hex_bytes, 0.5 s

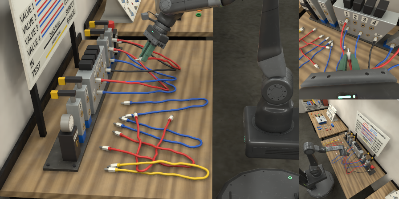R -66 852 1621, -55 79 -25, -41 0 91, 13. Base. Camera 1025, -3 54 84, 100 5 0

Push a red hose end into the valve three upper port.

A9C96FB334C96BCCAEFFC800800800
